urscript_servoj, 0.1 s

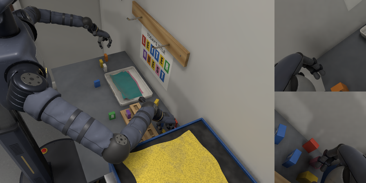R joints 62 48 -90 89 32 -50 58, 601 -274 80, 1 -14 -99, 100 7 0, 28, tips 15 25 124, 24 68 125, 6 69 126, -10 40 66, -21 39 59. L joints 17 71 -33 92 56 -41 24, 522 475 121, 0 0 -100, -100 -5 0, 32, tips 15 -23 124, 24 -71 125, 6 -71 126, -10 -40 66, -21 -39 59. Torso joints 744. Base. Camera 179 -794 1011, 30 63 -72, 92 -40 4
servoj([1.0750, 0.8401, -1.5666, 1.5499, 0.5641, -0.8649, 1.0078]) # right
rq_move(180) # right
set_thumb([0.015, 0.025, 0.124]) # right
set_index([0.024, 0.068, 0.125]) # right
set_middle([0.006, 0.069, 0.126]) # right
set_ring([-0.010, 0.040, 0.066]) # right
set_little([-0.021, 0.039, 0.059]) # right
servoj([0.2921, 1.2393, -0.5748, 1.6134, 0.9793, -0.7186, 0.4187]) # left
rq_move(169) # left
set_thumb([0.015, -0.023, 0.124]) # left
set_index([0.024, -0.071, 0.125]) # left
set_middle([0.006, -0.071, 0.126]) # left
set_ring([-0.010, -0.040, 0.066]) # left
set_little([-0.021, -0.039, 0.059]) # left
set_torso([0.744])
set_base([0.000, 0.000, 0.0000])

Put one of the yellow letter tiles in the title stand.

servoj([1.0546, 0.8373, -1.5712, 1.5217, 0.5554, -0.8193, 0.9884]) # right
set_thumb([0.016, 0.025, 0.124]) # right
set_ring([-0.010, 0.041, 0.066]) # right
set_little([-0.021, 0.040, 0.059]) # right
rq_move(171) # left
set_ring([-0.010, -0.040, 0.065]) # left
set_base([0.000, 0.000, -0.0003])
